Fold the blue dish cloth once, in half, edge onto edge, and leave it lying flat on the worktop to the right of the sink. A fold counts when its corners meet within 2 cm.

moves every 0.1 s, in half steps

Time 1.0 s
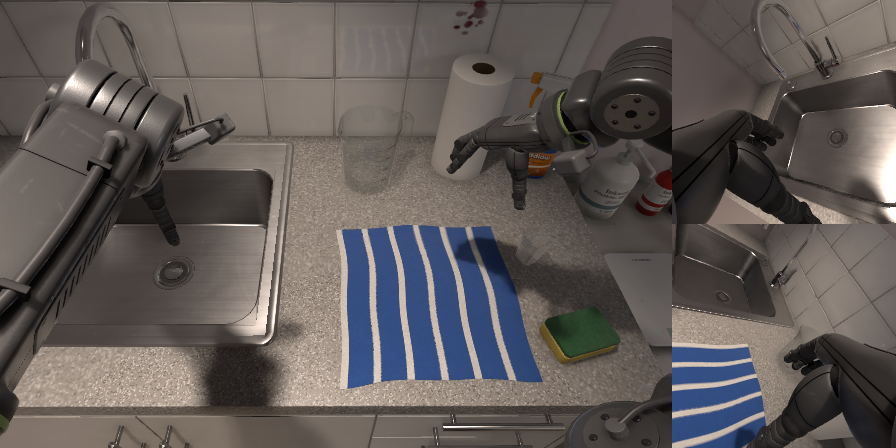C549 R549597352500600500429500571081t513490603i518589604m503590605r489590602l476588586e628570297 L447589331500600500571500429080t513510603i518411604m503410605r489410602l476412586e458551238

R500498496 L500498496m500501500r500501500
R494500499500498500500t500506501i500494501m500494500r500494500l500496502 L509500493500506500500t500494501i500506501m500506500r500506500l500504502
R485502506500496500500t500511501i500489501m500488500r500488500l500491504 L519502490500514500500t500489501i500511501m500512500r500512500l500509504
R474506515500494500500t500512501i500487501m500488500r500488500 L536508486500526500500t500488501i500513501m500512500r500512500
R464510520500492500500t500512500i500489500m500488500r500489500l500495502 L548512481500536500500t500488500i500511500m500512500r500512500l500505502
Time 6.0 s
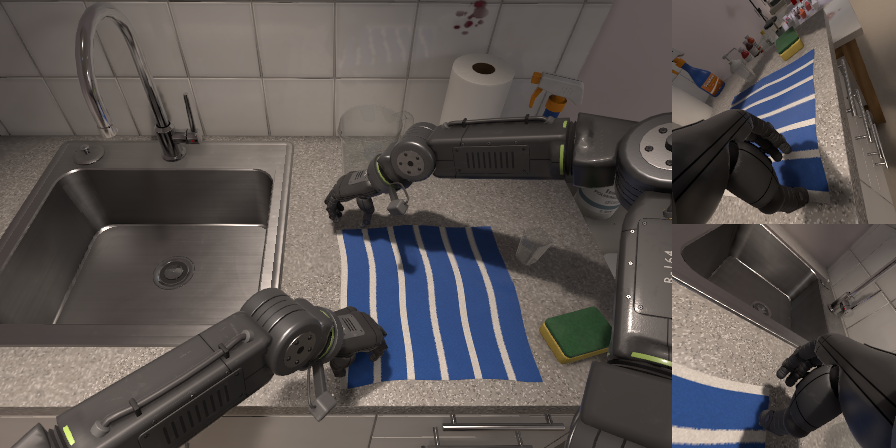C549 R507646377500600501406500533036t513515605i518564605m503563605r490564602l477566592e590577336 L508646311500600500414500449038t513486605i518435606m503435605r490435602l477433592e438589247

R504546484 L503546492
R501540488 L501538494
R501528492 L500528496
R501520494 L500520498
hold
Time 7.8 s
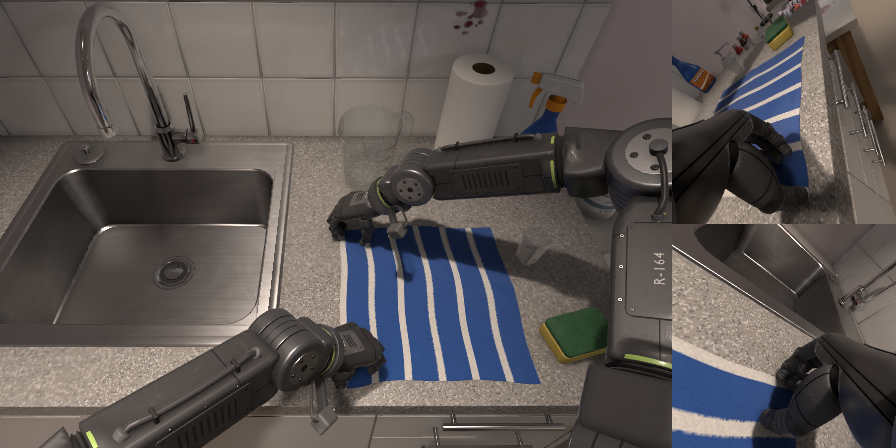C549 R507655375500600501406500533032t513516605i518561605m503560605r490560602l477562592e589579337 L508655311500600500414500449034t512485605i517438605m503438605r490438602l477436592e438593248

R501504494t500505500i500496500m500496500r500495500l500495500 L500504504t500495500i500504500m500505500r500505500l500504500
R501504492t500505500i500496500m500496500r500495500l500495500 L500504504i500504500m500505500r500505500l500504500
R501504490t500505500i500496500m500496500r500495500l500495500 L499504506t500495500i500504500m500505500r500505500l500505500
Rt501506500i500496500m500496500r500494500l500495500e496494500 L501504506t500495500i500503500m500505500r500505500l500505500
R499504490i500496500m500496500r500494500l500495500 L501504508t500495500i500504500m500505500r500505500l500505500
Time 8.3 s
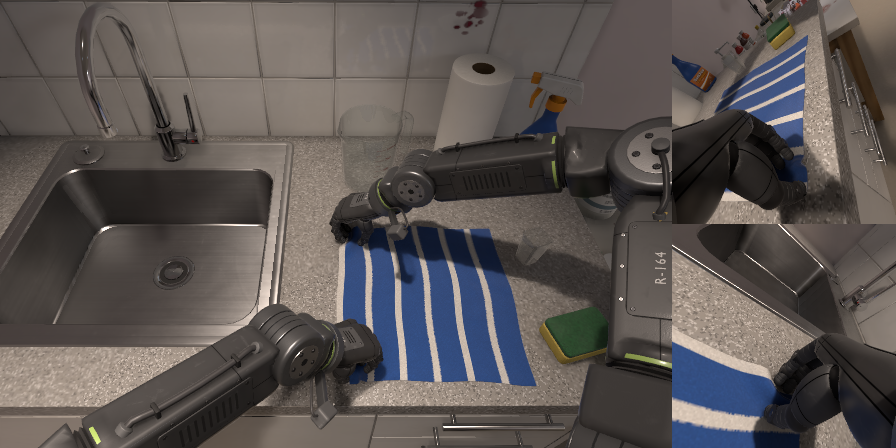C549 R507655374500600501406500533019t511522605i517554605m503553605r490552602l477554592e589579337 L508655312500600500414500449021t513479605i517445605m503446605r490447602l477444592e439593249

R499504490t501506499i500496500m500496500r500494500l500495500 L501504508t499495500m500505500r500505500l500505500
R501504490t501506499i500496500m500496500r500494500l500495500 L499504508t499495500i500503501m500505500r500505500l500505500
R501504492t501505500i500496500m500496500r500494500l500495500 L499504506t499494500i500503501m500505500r500505500l500505500
R501504492i500496500m500496500r500494500l500495500 L500504504t500494500i500504500m500505500r500506500l500505500
Rt501504500i500496500m500496500r500494499l500495500 L500504502t500494500i500506500m500505500r500506500l500506500
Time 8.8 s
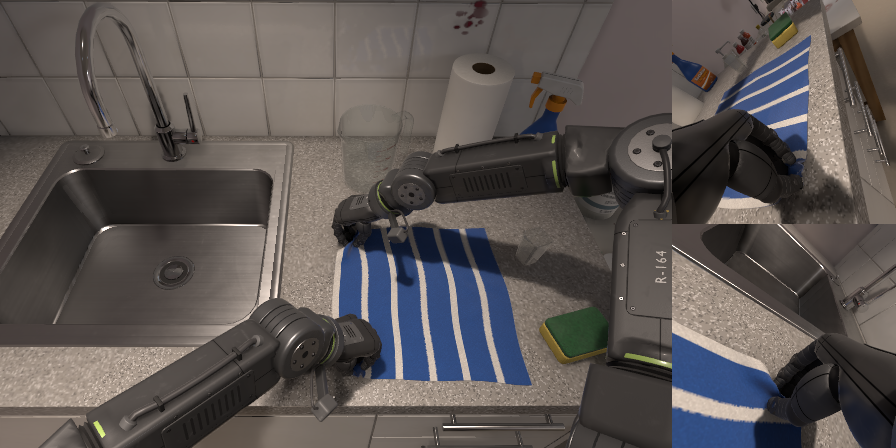C549 R507655373500600501406500533005t512529604i517547605m503547605r489542603l477546592e589577336 L508655314500600500414500449008t513473605i517450606m503454605r490455603l477452592e439594250

R500502496t501504500i500496500m500496500l500495500 Lt500494500i500506500m500505500r500506500l500506500
R500498496t501504500i500496500m500496500l500496500 L500498500t500493500i500506500m500506500r500505500l500506500
R500490498500498502500t501505500i500496500m500496500r500499500 L500492498t500492499i500506499m500506499l500505500
R502478498500496504500t501506500i500495499m500495500 L498480498500500498500t500492499i500506498m500505499
R500466496501494506500t500507500i500494499m500495500 L498468496t500491499i500504499m500502499
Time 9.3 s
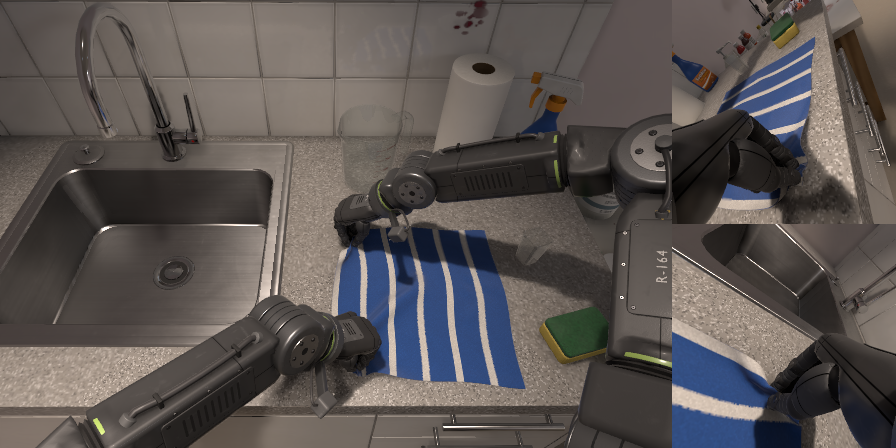C549 R507654373499600500405499532000t512531606i518544606m503543606r489538602l476540592e590578336 L508654314500600500414500449000t513467606i518457606m503461606r489462603l476460592e439594250

R501456494503492506500t500507498i500496499m500498499 L498456496502500496500t501489496i500506498m500502499
R499452494503492506500t501515495i499491497m501495497 L498452496t502482493i499510496m501504498
R498456496503492506500t502523491i499488495m501492496 L496456498502500496500t502478491i498513495m501507497e495484491
R496462498501492506500t502525490i499487494 L496464498
R498476498 L496476498
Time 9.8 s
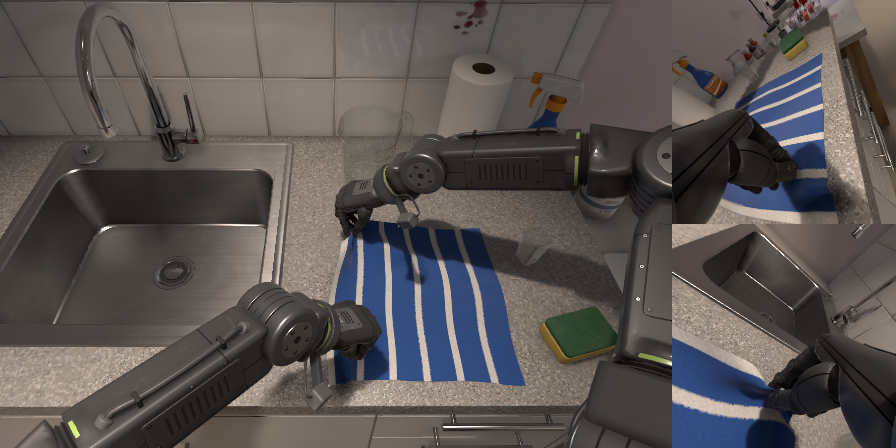C549 R507645373494600502404494527000t514533606i519543606m503541606r489538602l476540592e595579335 L507645314502600501414503449000t511462605i514456606m503461606r489462603l477460592e438590248

Lt502500500i503502499m501498499r500497500l500498500
Lt502501500m501497500r500496500l500496500
hold
Lt501492497i500507498m500501499
Lt501493498i500506499m500501499
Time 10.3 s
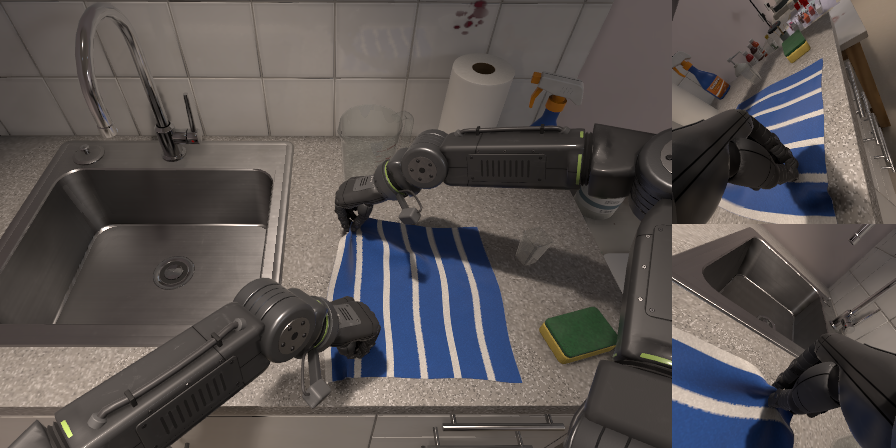C549 R507644373493600502404493526000t512534606i516544606m502541606r489538602l476540592e596580335 L507644314503600501414503449000t512463605i517456606m503459605r489458603l477457592e438590247

Lt500497499i500504499m500500499
Lt500499500i500503499
hold
Lt500499499i500501499m500499500l500499500
L498500496500500504500t500505500i500494501m500493501r500493500l499494501
L496502498497500506500t500516500i501484502m500483502r499482501l499484501
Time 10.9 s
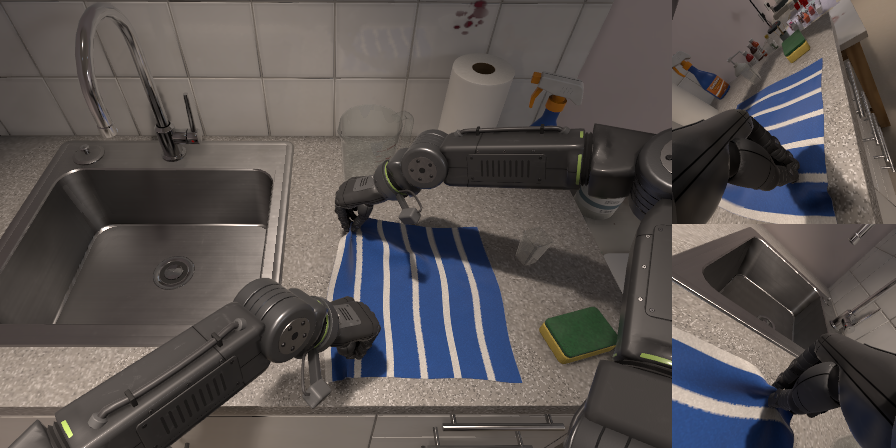C549 R507644373493600502404493526000t512534606i516544606m502541606r489538602l476540592e596580335 L507644314503600501414503449000t512465605i518458605m503458605r489458603l477456592e438589247

L494506495t501521499i501478500m500483500r500480500l500481500
L491508495i500482499m500484499r501487499l501485499
L489512495i499489498r501492499l501493499
L489514495t500503500i499495499l501495499
L489518495
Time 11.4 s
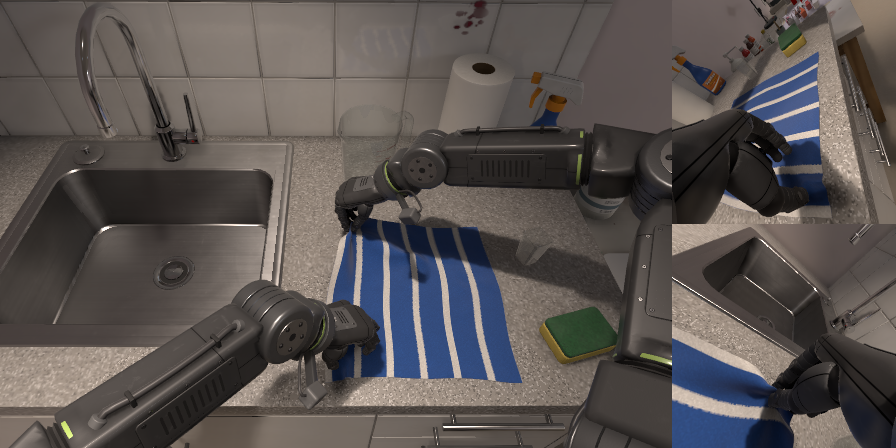C549 R507644373493600502404493526000t512534606i516544606m502541606r489538602l476540592e596580335 L505645314500600500414500449037t512486604i518436606m503436605r490436602l477435592e437590247

L489520495
L491522495
L492524495
L494524495
L496522496
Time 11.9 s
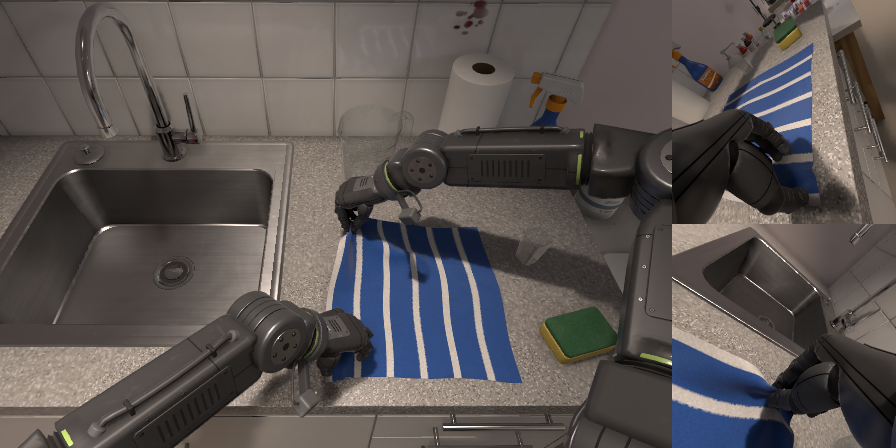C549 R507644373493600502404493526000t512534606i516544606m502541606r489538602l476540592e596580335 L503650313500600500414500449039t512487605i517435606m503435605r490435602l477432592e436593247

L498520498
L498518498e504504504
L500516498e504504504
L500514496
hold
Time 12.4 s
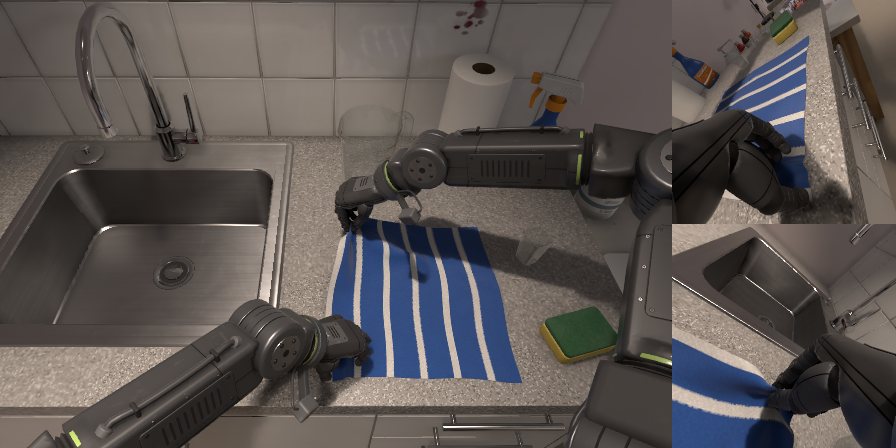C549 R507644373493600502404493526000t512534606i516544606m502541606r489538602l476540592e596580335 L503655313500600500414500449039t512487605i517435606m503435605r490435602l477432592e436595247

hold
hold
L500504498
Lt501494500i501505500m500504500r500505500l500505500
hold
L500504500t500494500i500506500m500504500r500505500l500505500
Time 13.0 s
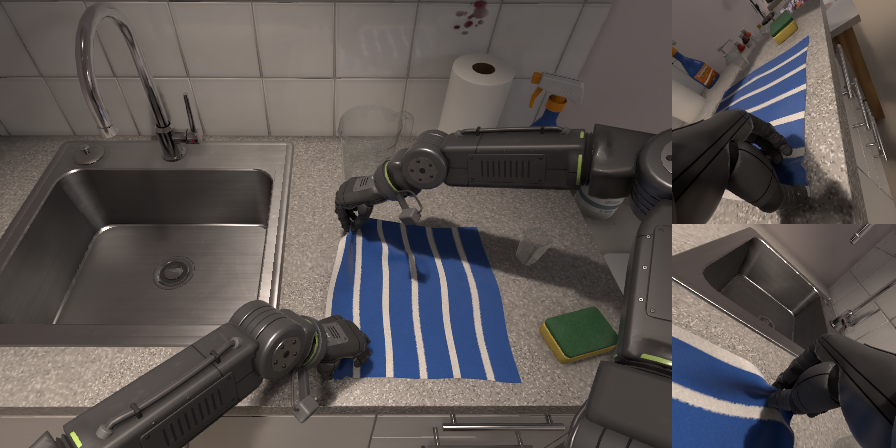C549 R507644373493600502404493526000t512534606i516544606m502541606r489538602l476540592e596580335 L503655314500600500414500449033t513483605i518438606m503438605r490438602l477436592e436595247

L500504502t500495500i500506500m500504500r500505500l500505500
L500504504t500495500i500506500m500504501r500505500l500505500
L501504506t500495500i500506500m500504501r500505500l500505500
L501504506t500495500i500506500m500505500r500505500l500505500
L501504506t500495500i500506500m500506500r500505500l500505500
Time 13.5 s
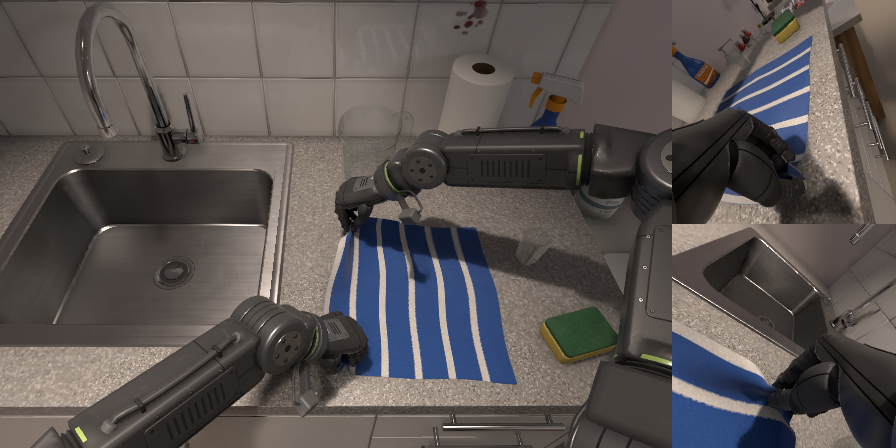C549 R507644373493600502404493526000t512534606i516544606m502541606r489538602l476540592e596580335 L503655315500600500414500449017t513477605i518448606m503445605r490447602l477444592e437595248

L499504506t500495500i500506500m500505500r500505500l500505500
L499504506t500495500i500506500m500505500r500505500l500505500
L499504506t499495500i500506500m500505500r500505500l500505500
L502504504t499495500i500506500m500505500r500505500l500505500
Lt499494500i500506499m500505500r500505500l500505500
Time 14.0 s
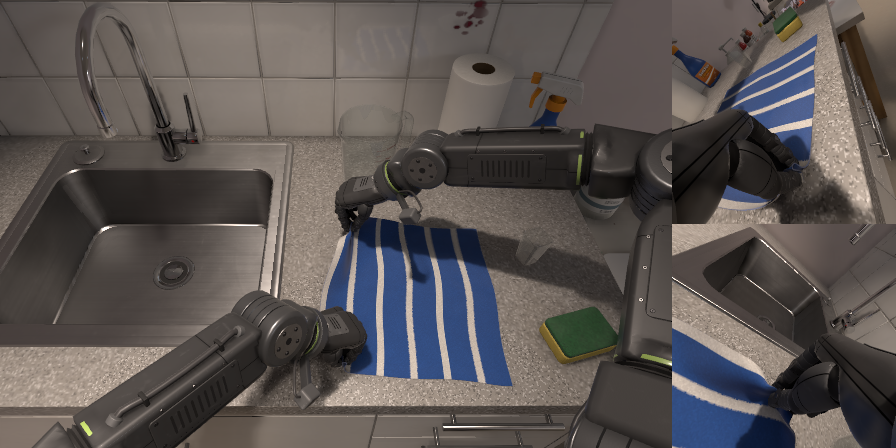C549 R507644373493600502404493526000t512534606i516544606m502541606r489538602l476540592e596580335 L503655317500600500414500449002t513470605i518456606m503454605r490454602l477452592e438596249

L500504500t500494500i500506499m500505500r500505500l500505500
L500502498m500505500r500506500l500505500
L500496498t500498499m500506500r500505500l500505500
L500486498t500492498i499505498m500502499l500504500
L500472498t501484495i498508497m500503498
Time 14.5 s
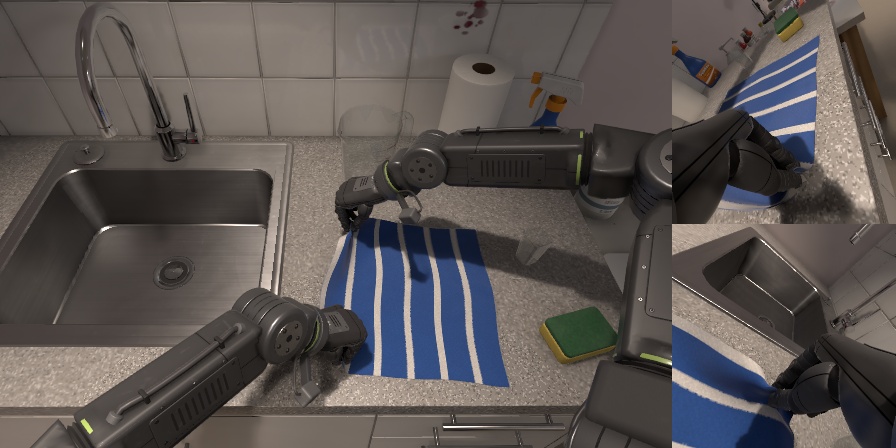C549 R507644373493600502404493526000t512534606i516544606m502541606r489538602l476540592e596580335 L503654317500600500414500449000t512470606i519459605m503458606r490461603l476460592e438596249

L500460496t502477492i498511495m501504497
L500454496t503475490i498512494m501505497
L500456496i498513494
L500460498e502480498
L500470498e502482498
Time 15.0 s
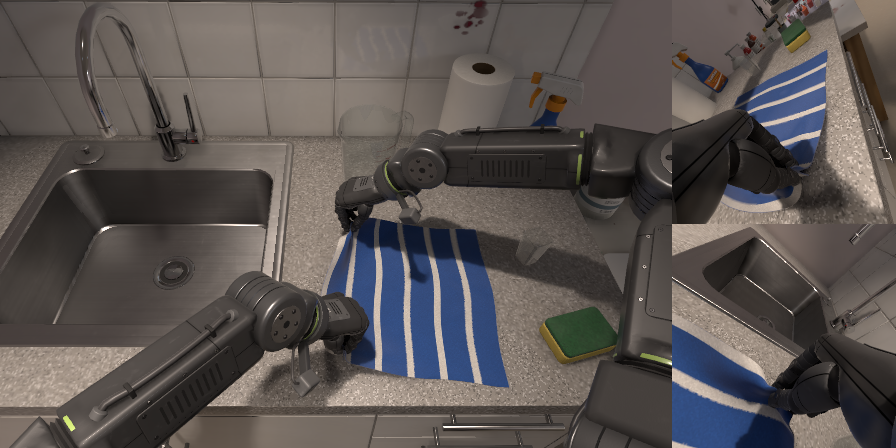C549 R507644373493600502404493526000t512534606i516544606m502541606r489538602l476540592e596580335 L503645317500600500414500449000t511468605i517457606m504458605r490462603l477460592e438592248

hold
L500492496
hold
hold
hold
R496482496502496504500 L496484496502500498500
